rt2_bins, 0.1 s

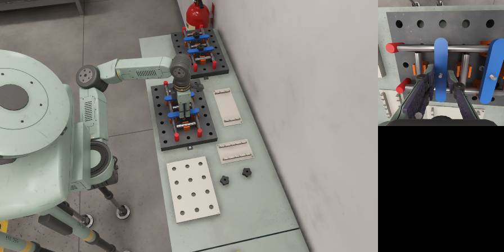R 576 237 89, 1 -7 -100, 0 100 -7, 24. Base. Camera 462 -431 1006, 11 54 -84, 98 -20 0

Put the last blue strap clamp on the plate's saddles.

0 128 128 128 128 128 128 255 128 128 128
